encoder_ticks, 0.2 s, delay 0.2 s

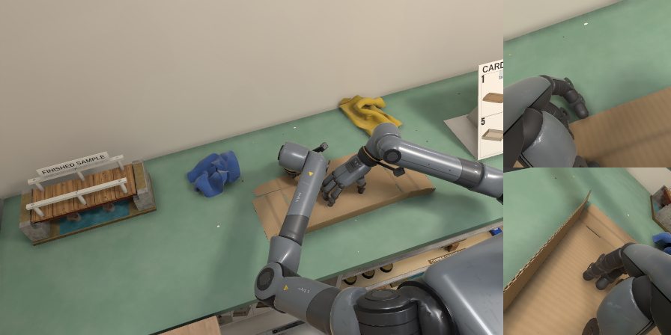R joints 36 33 -40 105 69 -72 -32, 518 -3 16, 1 2 -100, 7 100 2, 89, tips 17 -6 124, 28 99 125, 6 99 125, -17 99 121. L joints 40 30 -40 88 41 -73 55, 640 70 6, -22 -32 -92, -97 -3 25, 31, tips 17 -15 108, 27 -81 109, 6 -44 75, -13 -40 66. Torso joints 655. Camera -51 464 1027, 60 -19 -77, -38 -92 -7
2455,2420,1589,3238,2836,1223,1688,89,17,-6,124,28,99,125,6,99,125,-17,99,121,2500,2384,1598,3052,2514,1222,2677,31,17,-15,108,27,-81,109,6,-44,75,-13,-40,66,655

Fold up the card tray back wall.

2446,2414,1581,3212,2833,1237,1670,74,17,9,126,28,99,125,6,95,126,-17,99,121,2498,2383,1599,3054,2521,1211,2679,15,17,-14,109,25,-62,104,6,-44,76,-13,-41,66,654
